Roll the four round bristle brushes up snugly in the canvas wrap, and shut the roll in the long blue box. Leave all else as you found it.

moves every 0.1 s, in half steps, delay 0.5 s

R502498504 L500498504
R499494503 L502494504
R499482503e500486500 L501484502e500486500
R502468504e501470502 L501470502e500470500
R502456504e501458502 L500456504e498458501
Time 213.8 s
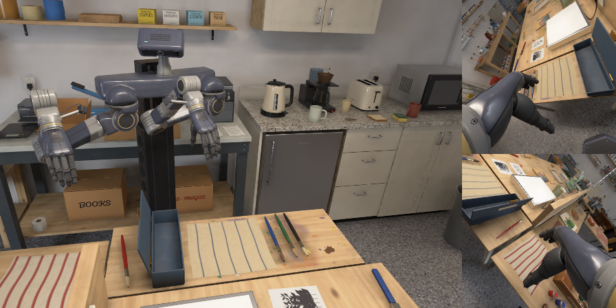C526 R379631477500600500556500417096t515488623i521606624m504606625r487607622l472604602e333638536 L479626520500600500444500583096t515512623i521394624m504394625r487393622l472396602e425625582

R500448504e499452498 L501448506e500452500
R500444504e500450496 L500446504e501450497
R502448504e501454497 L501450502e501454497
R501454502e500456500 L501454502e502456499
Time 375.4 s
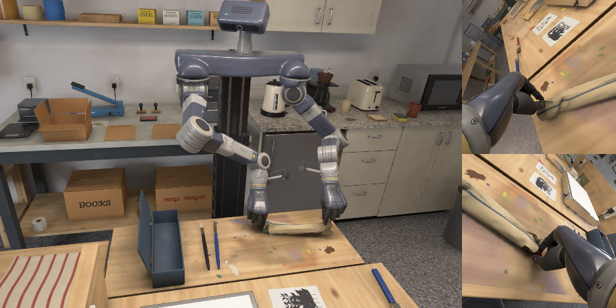C526 R537691495500600500499500400000t515540624i517551625m506544566r490541559l479540553e476601494 L593677487500600500490500599000t514461625i517448626m506455563r490457556l478458551e624640583

Rt500492500i498515499m500500505r500501503
Rt500495500m500500506r500501503
Rt500500501i499505500m500499503r500501503l500500502
Ri500499500m500500502r500500502
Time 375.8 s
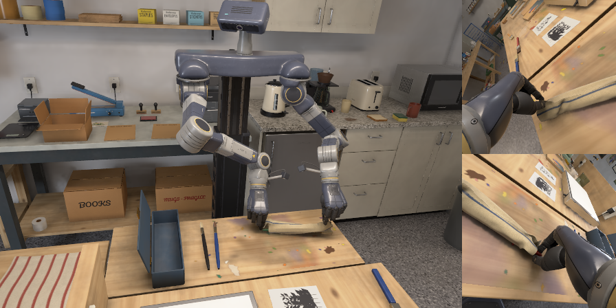C526 R537690495500600500499500400000t515537624i517552626m506544566r490540559l478539554e475601494 L593677487500600500490500599000t514461625i517448626m506455563r490457556l478458551e623640583

Rm500500501r500500502l500500502
Rt501506499i501496499r500500502l500500502
Rt501511497i501492498m500500498r500500499l501500500
Rt501514496i502489497m500500497r500500497l501500498
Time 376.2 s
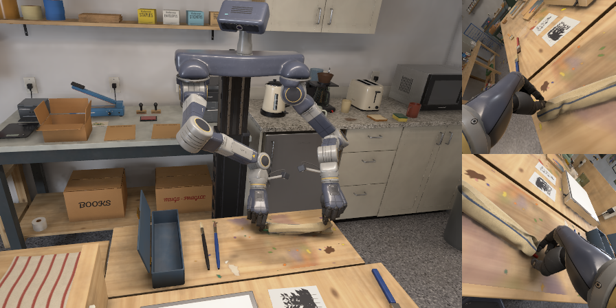C526 R537691495500600500499500400011t515529624i515566625m506544572r490541562l479539556e476601494 L593677487500600500490500599000t514461625i517448626m506455563r490457556l478458551e623640583

Rt500509497i501492498m500500497
Rt499492502i499505502m500500502r500500502l500500502
Rt499488503i498508503m500500502r500500502l500500502
hold
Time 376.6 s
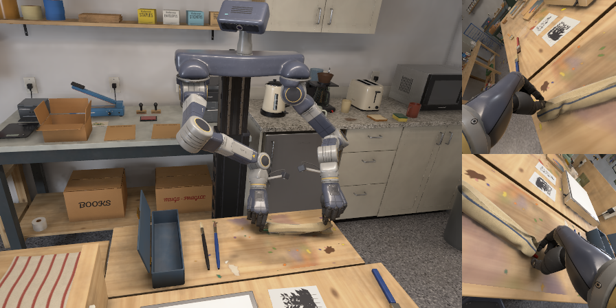C526 R537690495500600500499500400008t515531625i515564625m506543573r490541565l479539558e475601494 L593677487500600500490500599000t514461625i517448626m506455563r490457556l478458551e623640583

Rt500496501m500500502r500500502l500500501
hold
Ri500502500
hold
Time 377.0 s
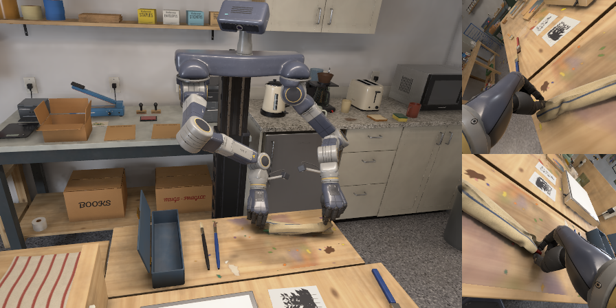C526 R537691495500600500499500400000t516541622i516556623m507543571r490540563l479539557e476601494 L593677487500600500490500599000t514461625i517448626m506455563r490457556l478458551e623640583

hold
hold
Ri500499500
hold
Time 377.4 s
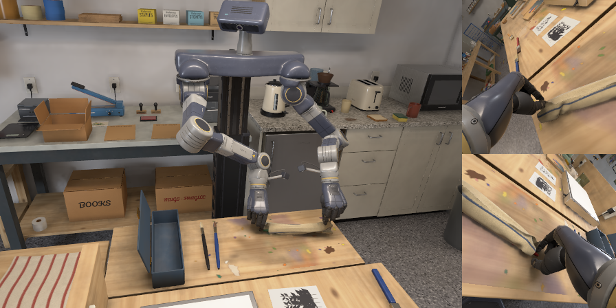C526 R537690495500600500499500400007t515530625i515562625m507543574r490540566l479539559e476601494 L593677487500600500490500599000t514461625i517448626m506455563r490457556l478458551e623640583

hold
hold
R504498503500498500500t500501500i500499500
R508496503500496500500t500502500
R506496503t500501500
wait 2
Rt500505500i500496500
Ri500495500
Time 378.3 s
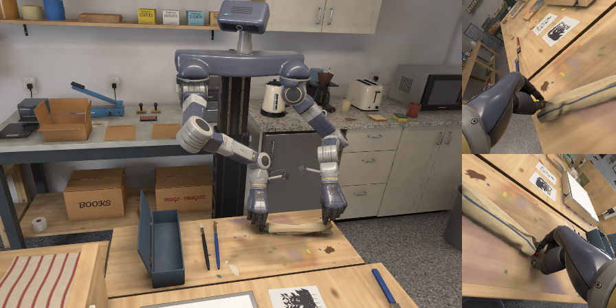C526 R537690495500600500500500400008t515530625i515563625m507543574r490540566l479539559e476601494 L593677487500600500490500599000t514461625i517448626m506455563r490457556l478458551e623640583

Rt500506500i500495500
Rt500505500i501495500
Rt500502499i500498499
Rt500507498i501492498m500500499r500500499l500500499
